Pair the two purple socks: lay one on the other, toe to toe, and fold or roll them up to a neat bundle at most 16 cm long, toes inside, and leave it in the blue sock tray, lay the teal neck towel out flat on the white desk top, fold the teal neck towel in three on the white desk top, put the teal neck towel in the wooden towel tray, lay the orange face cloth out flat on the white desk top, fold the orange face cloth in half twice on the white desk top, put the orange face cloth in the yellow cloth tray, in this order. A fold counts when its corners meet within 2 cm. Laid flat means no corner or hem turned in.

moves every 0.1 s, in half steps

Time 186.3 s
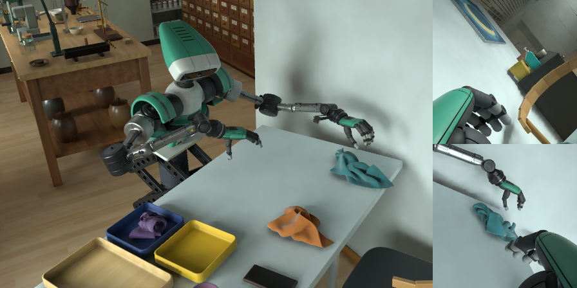C528 R513719641529595509590469530096t515488623i521606624m504606625r487607622l472605602e399707612 L635736671535577446458564564044t515483624i521423625m504424625r487423622l473421609e552732772

hold
hold
hold
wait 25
L501502498r500501500l500502500
L507514486503498504500t500499500r500504500l500503500
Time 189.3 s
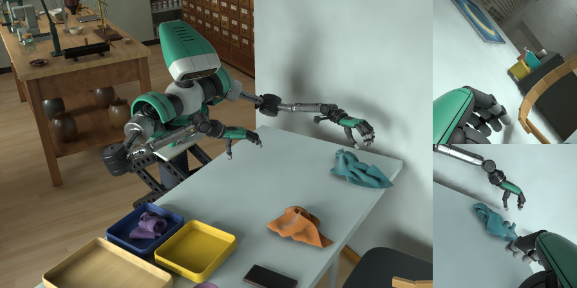C528 R513719641529595509590469530096t515488623i521606624m504606625r487607622l472605602e399707612 L635737670535577446458564564044t515483624i521423625m504424625r487423622l473422609e552732772

L512526470506498505500t501492500i500504500m500502500r500506500l500505500
L516532463508496506500t500498500i500502500r500502500l500503500
L518530467509496504500t500496500i500505500m500505500r500505500l500505500
L516528472507496503500t499497500i500505500m500505500
L513526477m500505500
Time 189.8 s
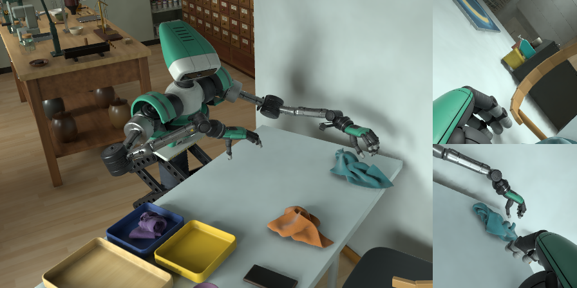C528 R513719641529595509590469530096t515488623i521606624m504606625r487607622l472605602e399707612 L639745663533582452454558567033t515477624i521429625m504429625r487430622l473429609e553729761

L512526484502498501500t500496500i500504500m500504500
L511522486t501495499m500502500r500501500
L510520485t500499500m500502500
L509520486t500496500i500502500
L509518486t501490498i500506499m500503499r500506500l500506500
